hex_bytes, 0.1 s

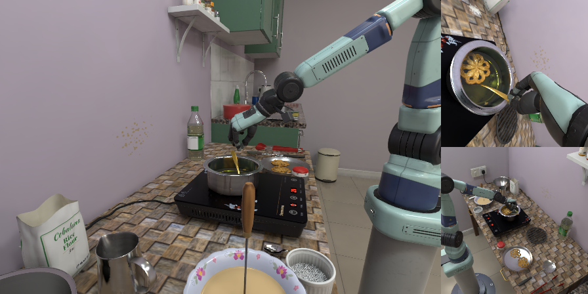R 66 198 717, -9 90 42, -99 -2 -16, 0, tips 15 42 124, 24 51 125, 6 52 125, -10 40 62, -22 39 56. Camera 380, 0 27 96, 100 0 0

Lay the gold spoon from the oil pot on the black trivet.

83580A8107FC7E57E8F938018178017F27E27FC8007DD801800800800800800800
